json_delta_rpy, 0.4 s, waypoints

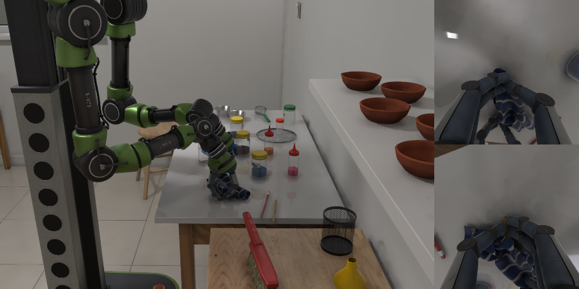R 424 -17 16, 0 0 -100, -99 13 0, 0, tips 0 -9 144, 12 9 146, -12 8 146. L 411 117 35, 0 0 -100, 99 15 0, 0, tips 0 3 141, 12 -2 143, -12 -8 145. Base. Camera 507 -1347 728, -7 93 -37, 100 7 -1

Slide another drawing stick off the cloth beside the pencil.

{"right": {"position": {"x": -0.4, "y": -0.7, "z": -4.3}, "rotation": {"roll": -0.1, "pitch": 0.2, "yaw": 0.0}, "thumb": {"thumb_x": 0.0, "thumb_y": 2.2, "thumb_z": -0.8}, "index": {"index_x": 0.0, "index_y": -1.6, "index_z": -0.3}, "middle": {"middle_x": 0.0, "middle_y": -1.9, "middle_z": -0.1}}, "left": {"position": {"x": 1.1, "y": 5.3, "z": -0.7}, "thumb": {"thumb_x": 0.0, "thumb_y": -11.8, "thumb_z": -6.6}, "index": {"index_x": 0.0, "index_y": 8.0, "index_z": -4.0}, "middle": {"middle_x": 0.0, "middle_y": 14.1, "middle_z": -6.6}}, "base": {"forward": 0.1, "left": -0.1, "turn_left": 0.0}}
